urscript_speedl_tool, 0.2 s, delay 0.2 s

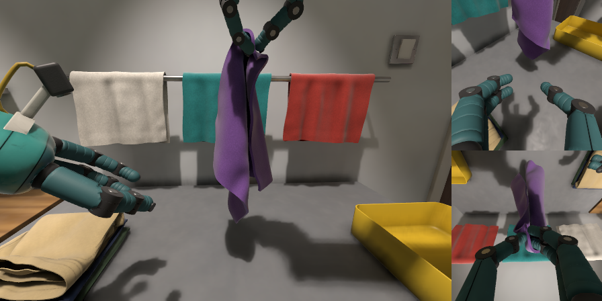R 41 -80 293, -7 82 57, -99 0 -13, 1, tips 0 -8 144, 12 9 145, -12 10 146. L -116 109 213, 56 61 56, 67 6 -74, 45, tips 0 31 145, 12 -31 146, -12 -30 147. Base. Head -3 15. Camera 1083, 0 26 97, 100 0 0

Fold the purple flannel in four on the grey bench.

speedl(in_tool([0.000, 0.000, 0.000, 0.00, 0.00, 0.00]), a=5) # right
rq_move(255) # right
set_thumb([0.000, 0.000, 0.000]) # right
set_index([0.000, 0.000, 0.000]) # right
set_middle([0.000, 0.000, 0.000]) # right
speedl(in_tool([-0.005, 0.081, 0.019, -0.01, 0.47, -0.12]), a=5) # left
rq_move(164) # left
set_thumb([0.000, 0.000, 0.000]) # left
set_index([0.000, 0.000, 0.000]) # left
set_middle([0.000, 0.000, 0.000]) # left
set_base([0.000, 0.000, 0.00])
set_head([0.00, 0.00])
